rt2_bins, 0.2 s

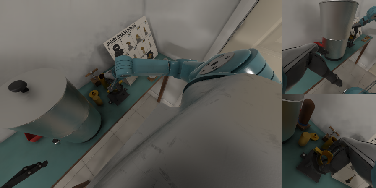R 468 -213 110, 0 0 -100, 100 -1 0, 52, tips 16 12 124, 22 78 125, 4 79 125. L 313 205 152, -22 -63 -75, -94 33 0, 96, tips 15 12 123, 21 -106 124, 4 -106 125. Base. Camera 129 -52 568, 35 -40 -85, -76 -65 0

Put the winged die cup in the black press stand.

0 128 128 125 128 128 128 158 128 128 128 128 128 128 128 128 128 128 128 128 128 128 128 0 128 128 128 128 128 128 128 128 128 128 128 128
